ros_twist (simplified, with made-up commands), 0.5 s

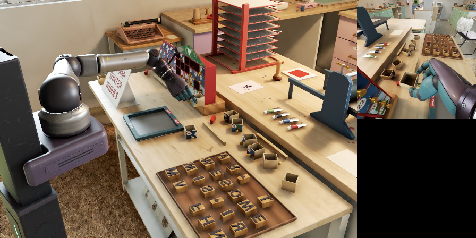R 643 59 121, 53 -25 -81, -41 -91 1, 25, tips 15 19 124, 16 73 125, 7 45 63, -10 43 56, -22 42 51. Base. Camera -316 -928 788, 58 65 -49, 74 -67 -3

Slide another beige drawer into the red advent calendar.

twist: {linear: {x: 0.044, y: 0.153, z: 0.006}, angular: {x: -0.01, y: -0.01, z: 0.15}}
gripper: {position: 0.010}
thumb: {thumb_x: 0.000, thumb_y: 0.000, thumb_z: 0.000}
index: {index_x: 0.000, index_y: 0.000, index_z: 0.000}
middle: {middle_x: 0.000, middle_y: 0.000, middle_z: 0.000}
ring: {ring_x: 0.000, ring_y: 0.000, ring_z: 0.000}
little: {little_x: 0.000, little_y: 0.000, little_z: 0.000}
cmd_vel: {linear: {x: 0.000, y: 0.000}, angular: {z: 0.000}}
